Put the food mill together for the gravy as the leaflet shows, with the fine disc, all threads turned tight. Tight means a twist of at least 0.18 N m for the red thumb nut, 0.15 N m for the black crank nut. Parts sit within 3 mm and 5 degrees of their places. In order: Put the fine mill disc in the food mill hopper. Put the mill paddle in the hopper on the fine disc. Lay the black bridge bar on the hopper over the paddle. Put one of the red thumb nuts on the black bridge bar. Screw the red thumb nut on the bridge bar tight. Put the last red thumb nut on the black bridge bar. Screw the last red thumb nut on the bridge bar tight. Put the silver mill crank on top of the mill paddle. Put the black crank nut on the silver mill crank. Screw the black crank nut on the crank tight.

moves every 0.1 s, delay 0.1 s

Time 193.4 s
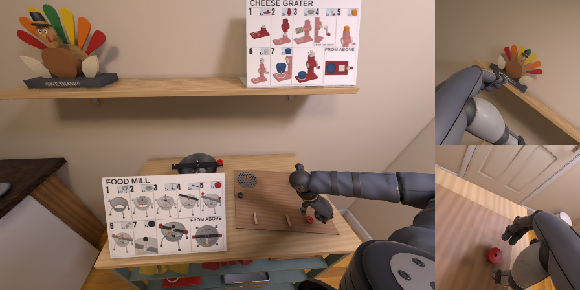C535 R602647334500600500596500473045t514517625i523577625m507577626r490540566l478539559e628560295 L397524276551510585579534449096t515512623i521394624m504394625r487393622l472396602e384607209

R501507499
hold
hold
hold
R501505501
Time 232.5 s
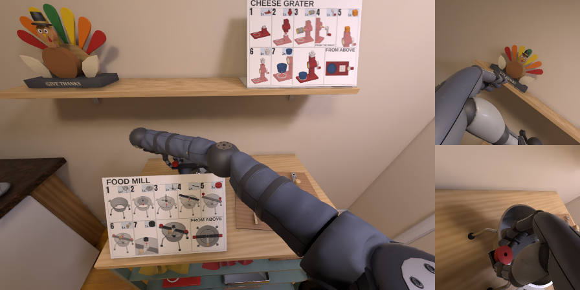C535 R454617382500600500571500571023t515526624i524563625m506564625r490542556l478542551e509564328 L397524276551510585579533449096t515512623i521394624m504394625r487393622l472396602e385607209

Rt500496500i500503500m500504500
R500501499t500496500i500507500m500506500r500499502l500499501
Rt500498500i499507500r500499506l501497503
Ri499505500l500498505
R500499501500491500500t500501500i500501500l500499503
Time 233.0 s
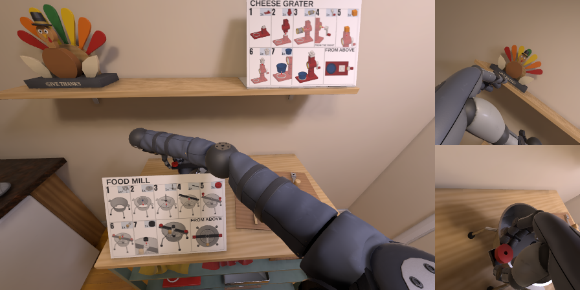C535 R453618382500600500571500570035t515521624i524571625m506571626r490541560l479539553e507565328 L397524276551510585579534449096t515512623i521394624m504394625r487393622l472396602e385607209

R500499501500475500500r500500502l500500502e532495519
R501500500500463500500r500500502l501500502
R502500500500455500500r500500502
R501499500500449501500r500500502
R500499500499446501500r500500502l500500502e551497516
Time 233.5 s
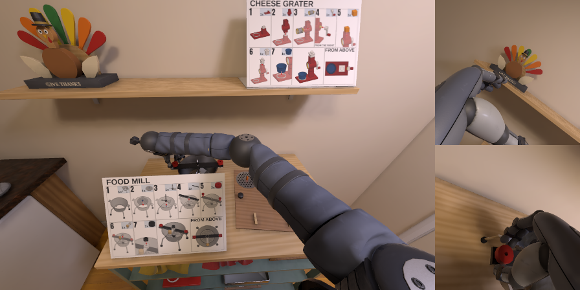C535 R453618382500600500529500596034t515522624i524571625m506572626r490541563l479539557e524563336 L397524276551510585579534449096t515512623i521394624m504394625r487393622l472396602e385608209

R500500499499446500500
R499499500500448501500r500500502l500500502
R499499500500452501500e529500504
R500499501500456501500
R500499501500459501500e510502501
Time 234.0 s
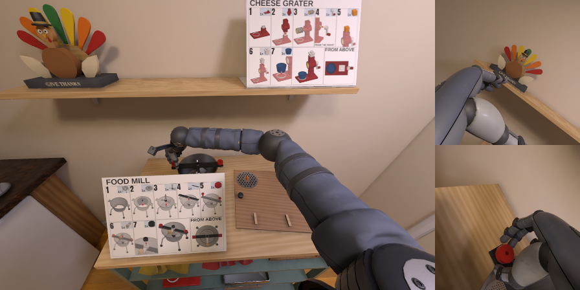C535 R453617382501600500432501573034t515522624i524571625m506572626r490541566l479539559e546563342 L397524276551510585579534449096t515512623i521394624m504394625r487393622l472396602e384607209

R499499501500461501500
R500499501500462501500
R500501500500462501500
R500500501500462500500t500502500i500499500m500498500
R499500500500472500500t500505500i500495500m500494500
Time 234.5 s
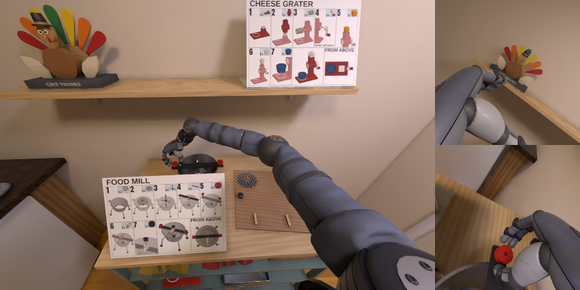C535 R453618382500600500401500517034t515522624i524571625m506572626r490541566l479539559e546568341 L397524276551510585579534449096t515512623i521394624m504394625r487393622l472396602e385608209

Rt500505500
R500500500501497500500t500502500i500495500m500494500
R501499500t500500499i500495500m500494500
Rt500499500i500495500m500494500
Ri499495500m500499499
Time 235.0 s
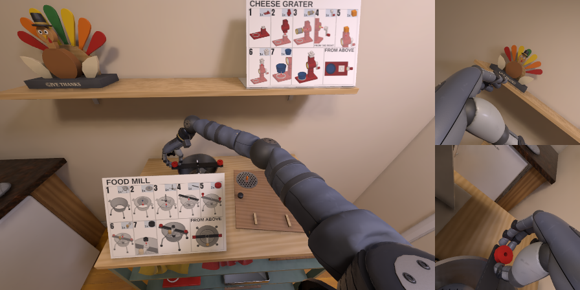C535 R453618382500600500400500492025t515524624i524564625m507565626r490541566l479539559e540569340 L397524276551510585579534449096t515512623i521394624m504394625r487393622l472396602e385608209

Rt500502500i499499500m500497499
Rt501508498i499499499m500496498r500500498l500500499
Rt501512498i499498499m500494498r500500497l501500497
Rt500510498i500497499
R500500500500512500500t500508498i500496499r500500497l501501497
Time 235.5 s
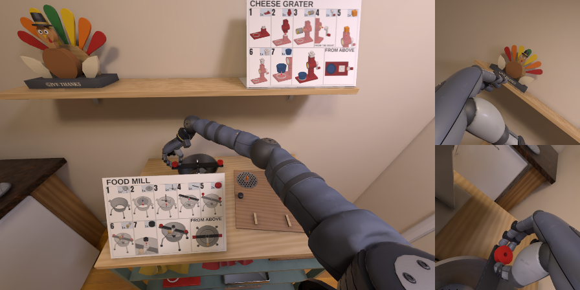C535 R453618382500600500400500492022t515526624i523563625m507563626r490541564l479539558e540569340 L397524276551510585579534449096t515512623i521394624m504394625r487393622l472396602e385608209

R500500500500527500500m499494498r500500497l501501497
R501500500500536500500e524486504
R501500500500538500500r500500497l500500498
R501500500499538500500t501509498l500500498e509489501
R501500500499538500500t501510498i499496499m500493497r500500497l500500498
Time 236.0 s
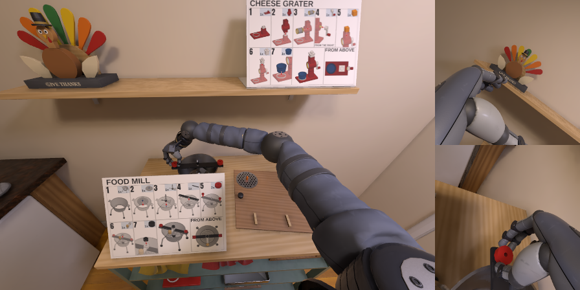C535 R453618382500600500410500544022t515526624i524563625m506564626r490541560l479540554e548565342 L397524276551510585579534449096t515512623i521394624m504394625r487393622l472396602e385608209

R501500500500541500500t501509498l500501498
R501500500500544500500t501510498r500501498
R501500499500548500500t501511497i499495498m499492497
R501500499500552500500r499501499l500501499e463497494
R500500500499554499500t501510498r499501499
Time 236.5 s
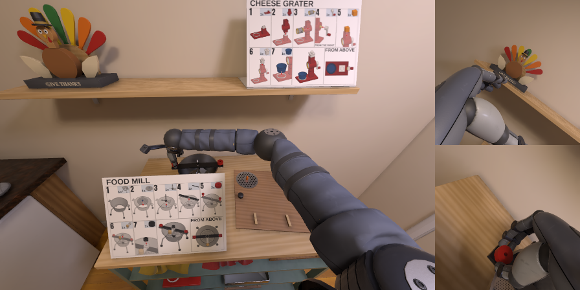C535 R453618382499600500470500595022t515527624i524563625m506564626r490541557l479541552e542562341 L397524276551510585579534449096t515512623i521394624m504394625r487393622l472396602e385608209

R500500499499555499500t501511498e446501485
R501500499500552499500t501510498i499496499m500493498r500501499
R500500499500547499500t501511497r500501499
R500500499500540500500t501508498m500495498
R501500498500525500500t501503500i500499500m500498500
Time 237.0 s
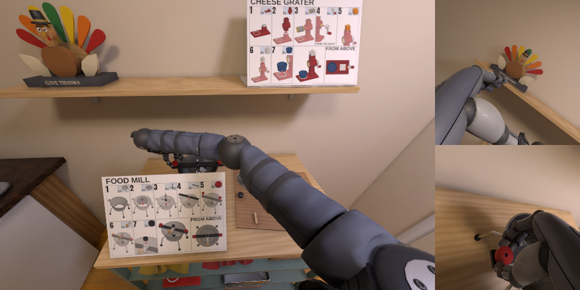C535 R454617382500600500559500580022t514526624i524562625m506564626r490543556l478542551e516562333 L397523276551510585579533449096t515512623i521394624m504394625r487393622l472396602e384606209

R500500498500510500500t501499500i500501500m500501500r500499501
Rt500498500i500502500m500502500
Rt500497500i500503500m500503499
Rt500496500i500504500m500504499
Rt500498500
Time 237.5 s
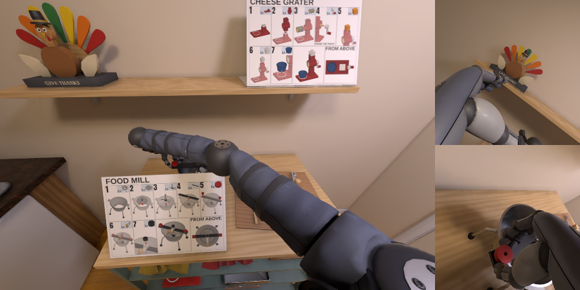C535 R453617382500600500571500570028t515523624i524566625m506567626r490542557l478542551e507563328 L397523276551510585579534449096t515512623i521394624m504394625r487393622l472396602e384606209

hold
Ri500503500m500503500r500499503l500499504
Rr500499506l500499503
R501500500500496500500l501498506
R500500501500481500500i500501500r500499503l500499503
R500500501500466500500r500499503l500500503
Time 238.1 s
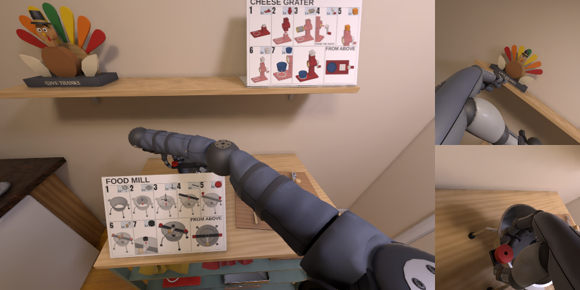C535 R453617382500600500569500572034t515522624i524570625m506571625r490540562l478540555e509563328 L397523276551510585579534449096t515512623i521394624m504394625r487393622l472396602e384606209

R502499500500457500500r500500502l500500502
R502499500499451500500r500500502e552495521
R501500500499447501500r500500502
R500500499500445501500l500500501e549498513
R499500499500447501500
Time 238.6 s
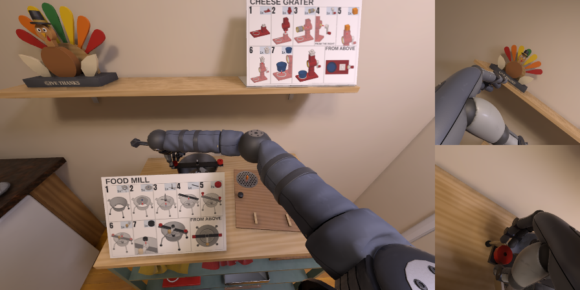C535 R453617382500600500496500600034t515522624i524571625m506572625r490540565l478540558e533562339 L397523276551510585579534449096t515512623i521394624m504394625r487393622l472396602e384606209

R499499500500451501500
R500499501500455501500e523501502
R500499501500458501500
R499499501500461501500l501499501
R499501500499462500500
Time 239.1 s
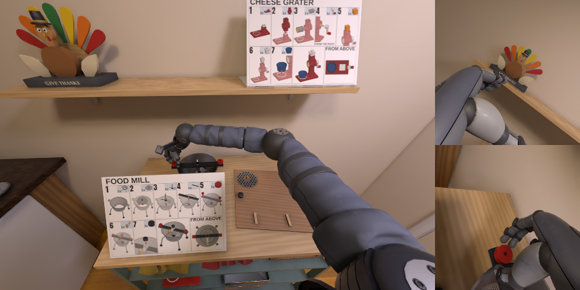C535 R453617382500600500419500559034t515522624i524571625m506572625r490540566l478540559e549563342 L397523276551510585579534449096t515512623i521394624m504394625r487393622l472396602e384607209

R499500500500462500500
R500500500500461500500
R500500500500468500500t500504500i500496500m500495500
R500500500500483501500
Rt500504500i500495500m500495500
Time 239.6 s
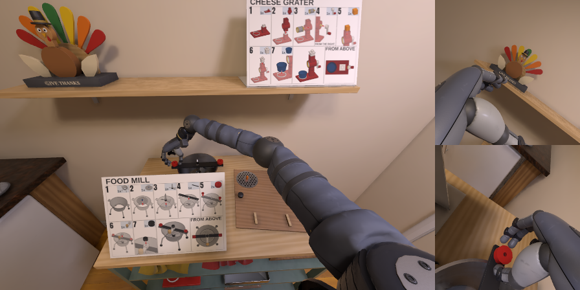C535 R453617382500600500400500496033t515523624i524570625m506571625r490540566l479539560e541569340 L397523276551510585579534449096t515512623i521394624m504394625r487393622l472396602e384607209

Rt500499500i500495500m500495500
Ri500495500m500495500
Ri500495500m500495500
Rt500503500i499499500m500498499
Rt501509499i499498499m500497498r500501498l500501498
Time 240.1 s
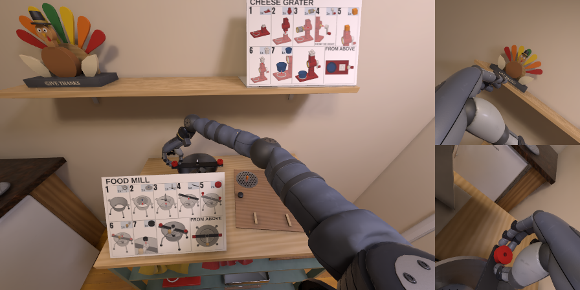C535 R453617382500600500400500492025t515523624i524563626m506564626r490540566l479539560e540569340 L397523276551510585579534449096t515512623i521394624m504394625r487393622l472396602e384607209

Rt501515497i499495498m500495497r500500497l500500497
Rt501515496i499494498m500493497l501500497
R500500500500507500500t501515497i499492498m499491497r500500497l501500497
R500500500500522500500t500509498i499494498m499493498r500500497e519493504
R500499500500534500500r500500497l500500498
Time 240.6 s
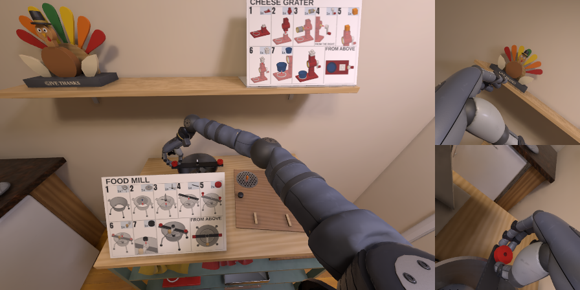C535 R453617382500600500400500496022t515526624i524563625m506563625r490540563l479539557e541569340 L397523276551510585579534449096t515512623i521394624m504394625r487393622l472396602e384607209

R501500500500538500500t501510498i499496499m500494498r500500497l500500498
R501500500500538500500t502511498i499495499l500500498e510489502
R501500500500538500500r500501497l500501498e503500500
R501500500500540500500t502513497i499494498m500492497l500501498
R501501500499543500500t503514496i499493497m500491496
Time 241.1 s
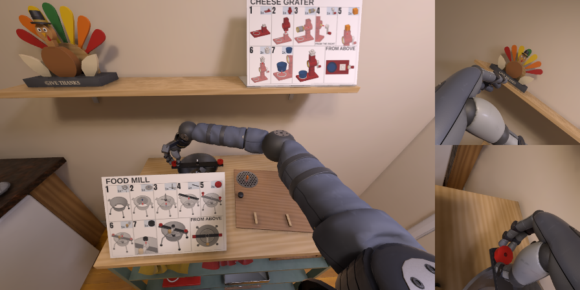C535 R453617382500600500419500558022t514526624i524563625m506564626r490540559l479540553e549564342 L397523276551510585579534449096t515512623i521394624m504394625r487393622l472396602e384607209

R501501500499547500500i499493498r499501499l500501499
R501501500500551499500m499490496l500501499
R501501500500554499500t505513497r500501499e455496492
R502501500500555499500
R502501500500554499500t508513497m499489496r500501499l500501499
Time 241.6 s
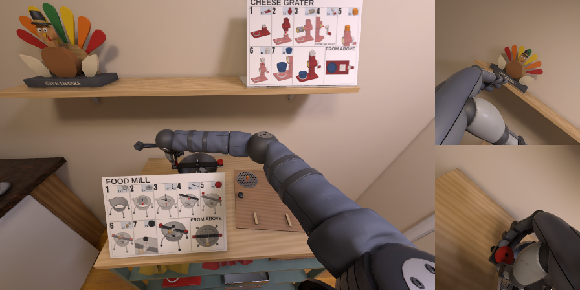C535 R453616382499600500493500600020t511527624i524561625m507565626r490541557l478541551e535563340 L397523276551510585579534449096t515512623i521394624m504394625r487393622l472396602e384606209

R503502499499550499500
R503502498499545500500t512514497i498497499m499488496r499501499
R502502498499530500500
R502502497499513499500
Rt506512497i499500500m500487495r500501500
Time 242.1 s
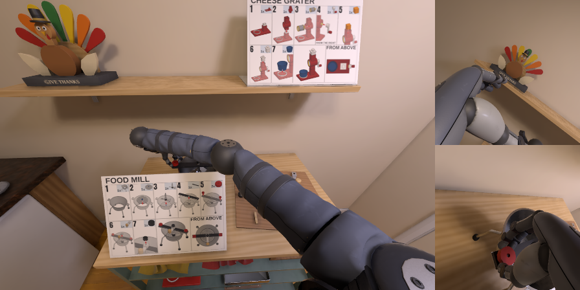C535 R453616383499600501567500574018t514528624i524558624m506566626r490542556l478542551e510564329 L397522276551510585579533449096t515512623i521394624m504394625r487393622l472396602e384605208

hold
Rt502511497
hold
R501501499t501511497m499489496
Rt501510497i500501500m499490496
Rt501505499m500495499
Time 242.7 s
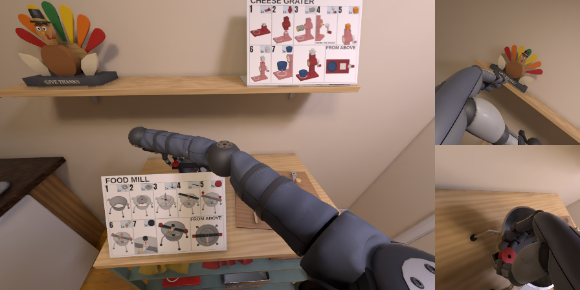C535 R453616382500600500569499572017t516529624i523557624m506565626r490543556l478542551e508564328 L397522276551510585579534449096t515512623i521394624m504394625r487393622l472396602e383606209

Rt501500500m501500500
Rt501498500i500502500m501502500
Rt501497500i500504500m500503500
Rt500496500i500505501m500503500
Rt499493500i501513501m500507499r500499502l500499501
Rt499495500i500512501m500507499r500498506l501497503
Rt499496500i500509501r500499505l501498506
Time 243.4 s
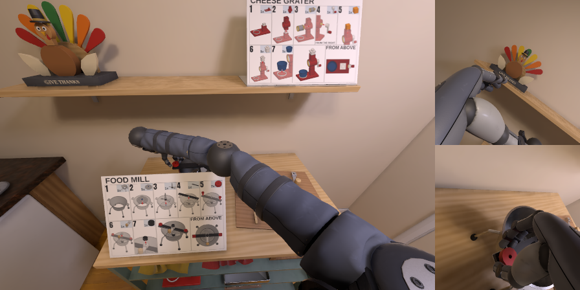C535 R453616382500600500569500572028t517524624i523563624m507570626r490543556l478542551e508564328 L397522276551510585579534449096t515512623i521394624m504394625r487393622l472396602e383606209

Rm500501500r500499503l501499503
Rt499499500m500499500r500500502l500500502
R500493500i500501500r500500502l500500502
R500483500r500500502
R507475505503503502500r500500502e510485507
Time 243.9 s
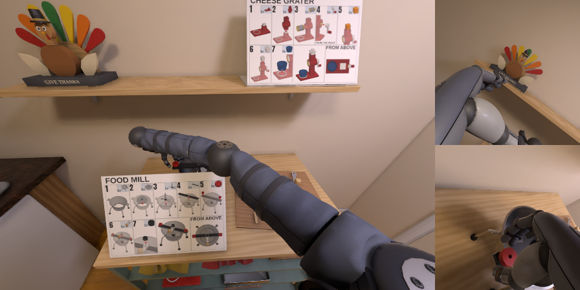C535 R453615382500600500569500572038t515520624i524573625m507574625r490541562l478540556e508564328 L397522276551510585579534449096t515512623i521394624m504394625r487393622l472396602e383606208

R516472512507508504500r500500502l500500502e518484512
R531480523513511506500r500500502e534492519
R544492533519512509500t500498500i500502500m500501500e549502524
R553500538521512511500r500499501l501500501e559507523
R555502538521511511500r500499501e559507517
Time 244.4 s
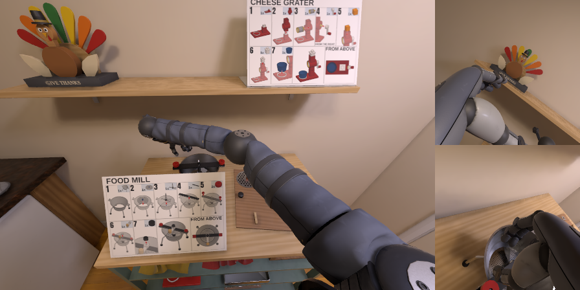C535 R465605392493598519579494561039t515520624i524574625m507574625r490541565l478540559e523560336 L397523276551510585579534449096t515512623i521394624m504394625r487393622l472396602e384607209

R555501535519510510500
R556501531516510509500
R558501527513510507500
R560501524511510506500e547503500
R562501520509510505500e544501498
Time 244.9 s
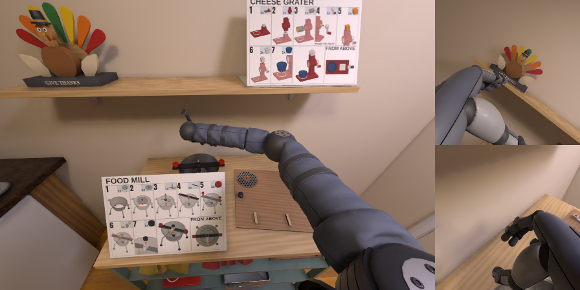C535 R495605411484584552591492542041t515518624i524575625m507575625r490540566l479540559e552564342 L397523276551510585579534449096t515512623i521394624m504394625r487393622l472396602e384606209

R564501516506510503500e543502495
R564501512503511501500e538499494
R564500509501511500500
R563502506499511500500
R564504503497510500500
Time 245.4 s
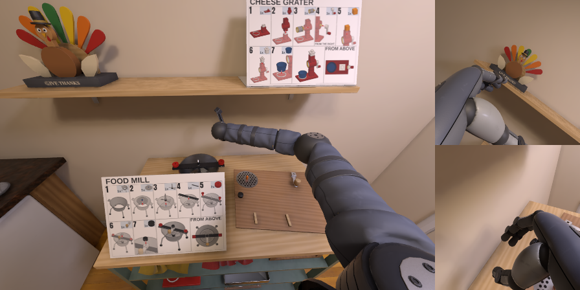C535 R530606420491577563597493523041t515518624i524575625m507575625r490540566l479540559e575564339 L397523276551510585579534449096t515512623i521394624m504394625r487393622l472396602e384607209

R564508499494510501500e534498487
R564511495492510501500e531497487
R563514492489510502500e529498486
R561517488487509502500e526501486
R558520485484509503500e523501486
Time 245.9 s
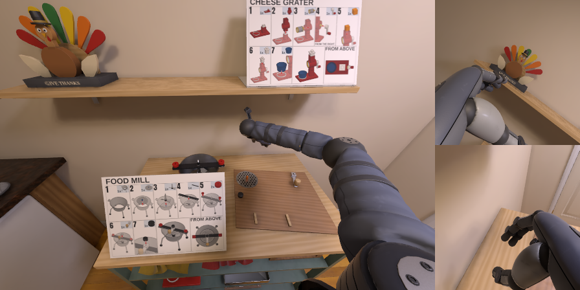C535 R565611418500585553600497505042t515518624i524575625m507575625r490540566l479540559e592564332 L397523276551510585579534449096t515512623i521394624m504394625r487393622l472396602e384607209

R557523482482509503500e518500489
R554527479480509503500
R552529478479509503500
R548535478480508503500
R544541480482508502500
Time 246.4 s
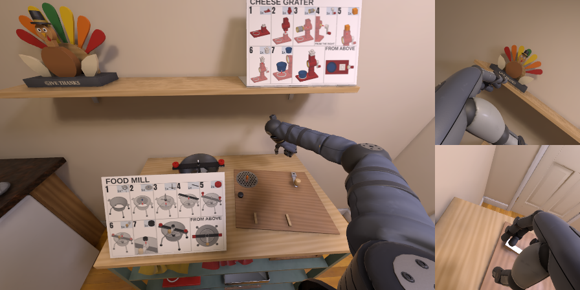C535 R595625407501598522599501488042t515518624i524575625m507575625r490540566l479540559e601565327 L397523276551510585579534449096t515512623i521394624m504394625r487393622l472396602e384606209

R534542485487507501500
R523540490492505500500
R513531494496504500500
R507521497498502500500
R502510499
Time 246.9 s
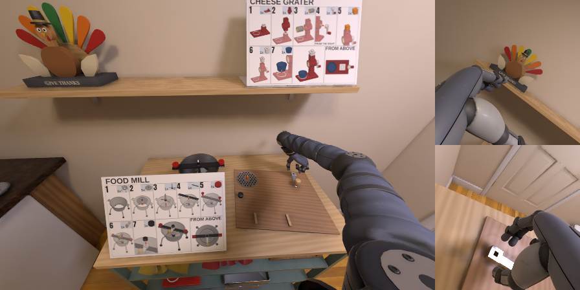C535 R611646398500600500597500477042t515518624i524575625m507575625r490540566l479540559e597574327 L397523276551510585579534449096t515512623i521394624m504394625r487393622l472396602e384606208

R501503499
hold
R500500500
hold
R501504501500501500500
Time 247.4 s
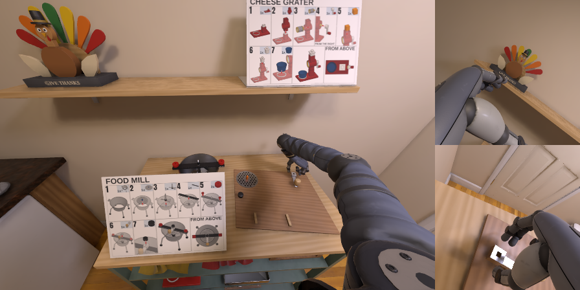C535 R612649398500600500597500476042t515518624i524575625m507575625r490540566l479540559e596575328 L397523276551510585579534449096t515512623i521394624m504394625r487393622l472396602e384606209

R502510501
R502513500500501499500
R501512500t500501500i500499500m500499500
R500508500t500505500i500495500m500495500
hold
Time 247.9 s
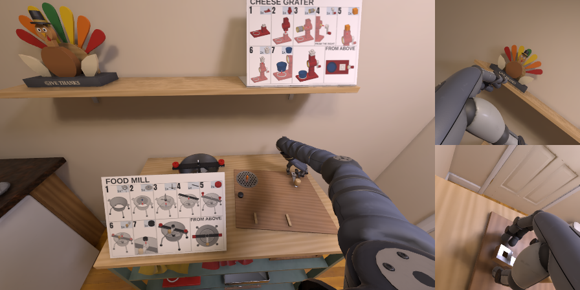C535 R613654398501600500597499475041t515519624i524575625m507574625r490540566l479540559e593578329 L397523276551510585579534449096t515512623i521394624m504394625r487393622l472396602e384606209

Ri500495500m500495500
Rt500503500i500495500m500495500
Rt500503500i500495500m500495500
Ri500495500m500495500
Rt500503500i500495500m500495500
